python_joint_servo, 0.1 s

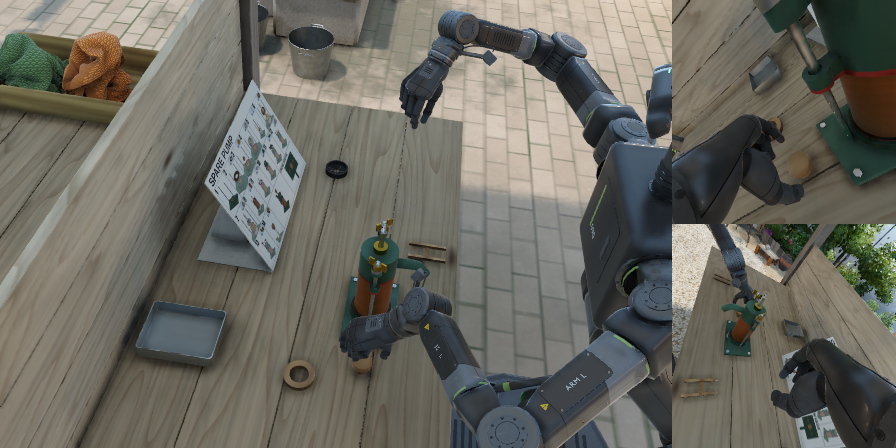R joints 97 73 -74 99 116 -73 -30, 448 -310 1103, 4 8 -100, 53 84 9, 10, tips 15 29 124, 15 64 126, 7 44 74, -9 40 66, -21 39 59. L joints 65 44 -83 109 33 -71 73, 493 154 832, 0 0 -100, -100 0 0, 46, tips 16 -5 124, 15 -88 125, 6 -44 74, -10 -40 66, -21 -39 59. Torso joints 294. Base. Camera 492 947 2000, 7 -70 -71, -99 -16 6
right.servo_j([1.689, 1.278, -1.300, 1.732, 2.025, -1.272, -0.532])
right.gripper.move(0.010)
right.move_thumb(0.015, 0.029, 0.124)
right.move_index(0.015, 0.064, 0.126)
right.move_middle(0.007, 0.044, 0.074)
right.move_ring(-0.009, 0.040, 0.066)
right.move_little(-0.021, 0.039, 0.059)
left.servo_j([1.142, 0.766, -1.457, 1.909, 0.568, -1.240, 1.273])
left.gripper.move(0.046)
left.move_thumb(0.016, -0.005, 0.124)
left.move_index(0.015, -0.088, 0.125)
left.move_middle(0.006, -0.044, 0.074)
left.move_ring(-0.010, -0.040, 0.066)
left.move_little(-0.021, -0.039, 0.059)
torso.move(0.294)
base.move(0.000, 0.000, 0.000)

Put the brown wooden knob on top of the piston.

right.move_thumb(0.015, 0.030, 0.125)
right.move_index(0.014, 0.064, 0.126)
right.move_ring(-0.010, 0.040, 0.066)
left.servo_j([1.097, 0.752, -1.469, 1.869, 0.518, -1.200, 1.286])
left.move_thumb(0.015, -0.005, 0.124)
left.move_middle(0.007, -0.044, 0.074)
left.move_ring(-0.010, -0.040, 0.065)
left.move_little(-0.022, -0.039, 0.059)
